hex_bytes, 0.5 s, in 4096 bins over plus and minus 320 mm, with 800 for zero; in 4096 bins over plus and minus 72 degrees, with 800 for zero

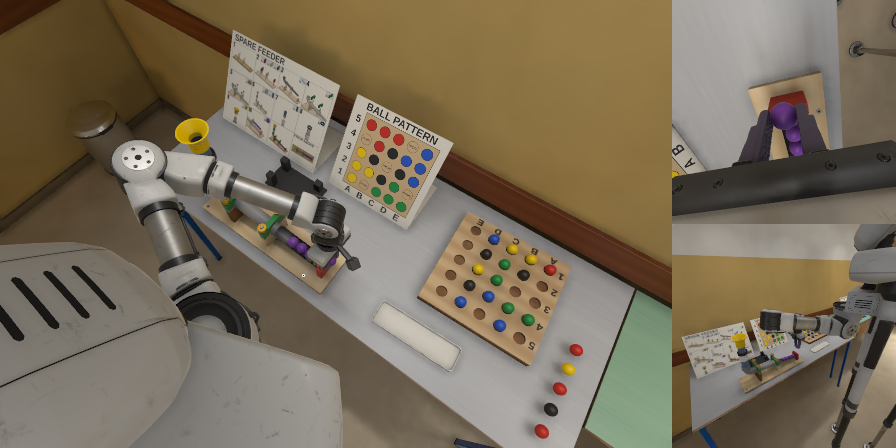R -22 886 351, 0 100 0, -60 0 -80, 28. Base. Camera 1770, -1 89 46, 100 1 0

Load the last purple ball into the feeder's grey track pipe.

4DC800830800800800FFF800800800
